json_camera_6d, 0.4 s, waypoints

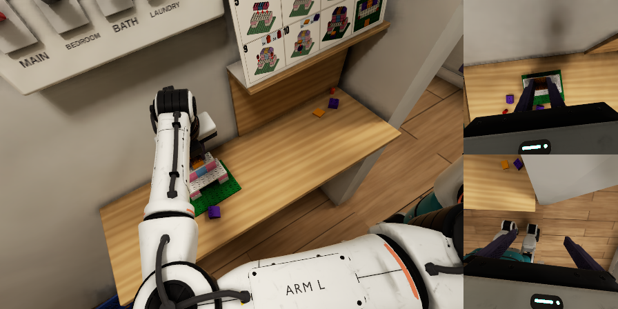R 563 -210 510, 13 56 82, 91 -39 12, 128. L -102 12 657, -1 36 93, 85 -49 20, 31. Base. Camera 652, -13 -56 -82
{"right": {"position": [0.563, -0.210, 0.510], "rotation": [-0.392, -0.728, 0.562, 0.911, -0.394, 0.124], "gripper": 0.128}, "left": {"position": [-0.102, 0.012, 0.657], "rotation": [-0.526, -0.795, 0.303, 0.851, -0.486, 0.202], "gripper": 0.031}, "base": [0.000, 0.000, 0.000]}

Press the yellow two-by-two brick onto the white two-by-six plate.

{"right": {"position": [0.563, -0.210, 0.510], "rotation": [-0.392, -0.729, 0.562, 0.911, -0.394, 0.124], "gripper": 0.128}, "left": {"position": [-0.101, 0.017, 0.663], "rotation": [-0.527, -0.794, 0.303, 0.850, -0.487, 0.202], "gripper": 0.000}, "base": [0.000, 0.000, 0.000]}
